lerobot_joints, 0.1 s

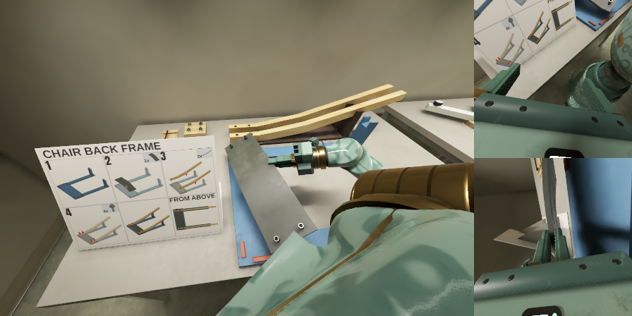R joints -39 34 46 130 -89 62 5, 346 -368 132, 73 57 -37, -18 -36 -91, 9. L joints 3 58 14 127 -100 95 -87, 368 251 172, 11 -79 -61, -99 -6 -11, 110. Torso joints 279. Base. Head -40 46. Camera 152 -52 516, 53 -45 -72, -64 -77 0
{"right_j1.pos": -38.9, "right_j2.pos": 34.3, "right_j3.pos": 46.4, "right_j4.pos": 130.0, "right_j5.pos": -89.0, "right_j6.pos": 61.7, "right_j7.pos": 4.7, "right_grip.pos": 8, "left_j1.pos": 2.6, "left_j2.pos": 58.4, "left_j3.pos": 14.4, "left_j4.pos": 127.2, "left_j5.pos": -99.8, "left_j6.pos": 94.8, "left_j7.pos": -87.0, "left_grip.pos": 100, "t1.pos": 279.5, "forward.pos": 0.0, "left.pos": 0.0, "turn_left.pos": 0.0, "pan.pos": -40.1, "tilt.pos": 45.7}

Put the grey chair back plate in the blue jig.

{"right_j1.pos": -39.5, "right_j2.pos": 27.2, "right_j3.pos": 44.1, "right_j4.pos": 133.0, "right_j5.pos": -91.2, "right_j6.pos": 56.4, "right_j7.pos": 7.9, "right_grip.pos": 0, "left_j1.pos": 2.4, "left_j2.pos": 58.4, "left_j3.pos": 14.5, "left_j4.pos": 127.2, "left_j5.pos": -99.8, "left_j6.pos": 94.8, "left_j7.pos": -87.1, "left_grip.pos": 100, "t1.pos": 279.6, "forward.pos": -0.2, "left.pos": 0.1, "turn_left.pos": 0.0, "pan.pos": -39.9, "tilt.pos": 45.7}
